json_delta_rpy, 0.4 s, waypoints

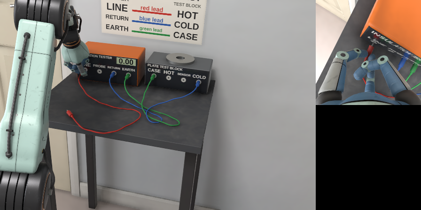R 554 280 854, 44 13 -89, 28 -96 0, 11, tips 0 -10 140, -18 -10 95, 0 10 142. Camera -393 -497 1366, 80 38 -47, 46 -89 6

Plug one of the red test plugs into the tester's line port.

{"arm": {"position": {"x": 3.3, "y": 0.9, "z": 0.1}, "rotation": {"roll": 0.0, "pitch": -0.1, "yaw": 0.0}, "grip": 0.13, "thumb": {"thumb_x": 0.0, "thumb_y": -6.3, "thumb_z": -1.9}, "index": {"index_x": 0.1, "index_y": 0.1, "index_z": 0.6}, "middle": {"middle_x": 4.9, "middle_y": -24.1, "middle_z": -8.6}}}
